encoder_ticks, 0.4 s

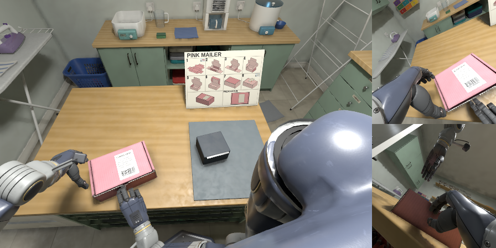R joints 56 -15 -99 45 39 75 -42, 394 53 902, 91 -1 -42, 42 -1 91, 15, tips 15 32 125, 23 62 125, 6 62 125, -10 40 66, -21 39 59. L joints 54 60 -94 110 38 -70 53, 468 123 1042, -7 -11 -99, -99 14 5, 84, tips 15 3 124, 21 -96 126, 4 -96 125, -13 -96 122, -27 -96 107. Torso joints 737. Base. Head -32 52. Camera 96 -38 1592, 52 -33 -79, -53 -85 0
2686,1872,917,2561,2489,2904,1573,15,15,32,125,23,62,125,6,62,125,-10,40,66,-21,39,59,2657,2730,977,3301,2485,1257,2655,84,15,3,124,21,-96,126,4,-96,125,-13,-96,122,-27,-96,107,737,0,0,2048,1683,2639

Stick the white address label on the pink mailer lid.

2728,1876,908,2565,2467,2876,1585,15,15,31,125,23,62,125,6,62,126,-10,40,65,-21,39,59,2658,2730,977,3301,2485,1257,2655,84,15,3,124,21,-96,126,4,-96,125,-13,-97,122,-28,-97,106,737,0,0,2048,1684,2639
